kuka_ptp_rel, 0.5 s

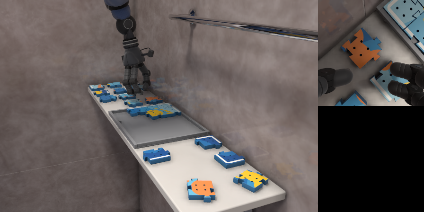R joints 110 4 -120 93 -69 9 -48, 790 69 45, 16 -16 -97, -70 -71 0, 52, tips 0 -38 162, 15 37 163, -15 37 164. Torso joints 579. Base. Camera 393 -1073 403, 36 87 -33, 92 -38 0

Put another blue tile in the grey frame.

PTP_REL {A1 -1.08, A2 -0.26, A3 -0.33, A4 -0.18, A5 0.37, A6 -0.98, A7 0.25}
GRIP(52.4)
